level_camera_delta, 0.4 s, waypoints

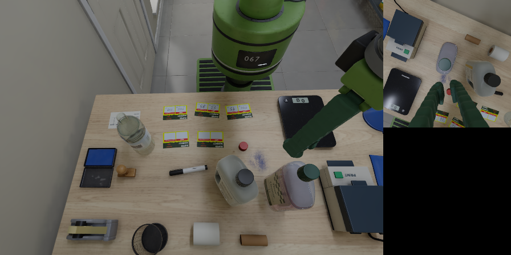R 201 375 138, 0 100 0, -86 0 -50, 14. Camera 681, -6 90 43, 100 6 0

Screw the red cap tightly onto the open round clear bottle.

R465553564500419500537
